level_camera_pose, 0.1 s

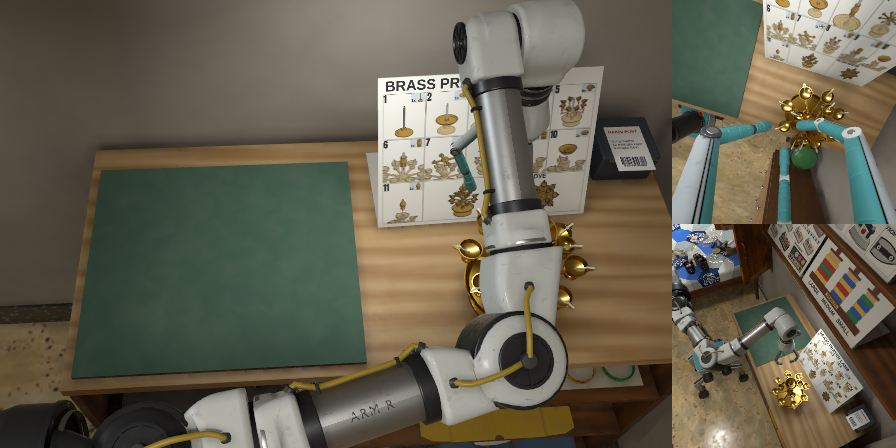R 255 847 632, 0 100 -1, 99 0 -15, 43, tips 0 -28 199, 25 14 200, -24 15 199. Base. Camera 1183, 2 83 55, 100 -3 0
R564712408500600499599500485043t500500500i500500500m500500500 B500500500

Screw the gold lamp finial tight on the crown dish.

done
